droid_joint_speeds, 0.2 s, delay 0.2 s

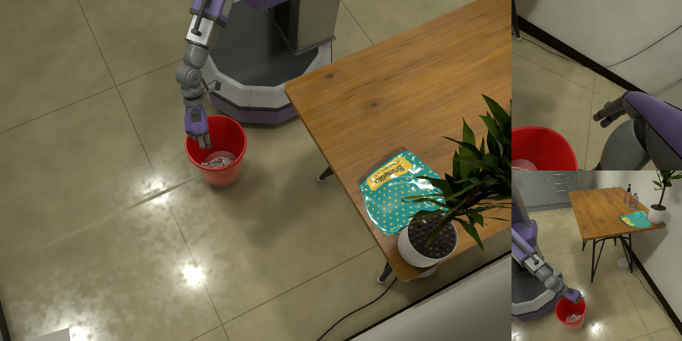R joints -40 61 60 33 -34 -54, 427 409 436, -3 -2 -100, 33 94 -3, 70, tips 15 5 122, 23 90 123, 6 90 123, -9 32 78, -18 32 70. Torso joints 405. Camera 586 1191 1907, -16 -36 -92, -90 44 -2

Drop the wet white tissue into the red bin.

[0.00, 0.05, 0.009, -0.03, -0.04, 0.04, 0.25, 0.000, 0.000, 0.000, 0.000, 0.000, 0.000, 0.000, 0.000, 0.000, 0.000, 0.000, 0.000, 0.000, 0.000, 0.000, 0.000]
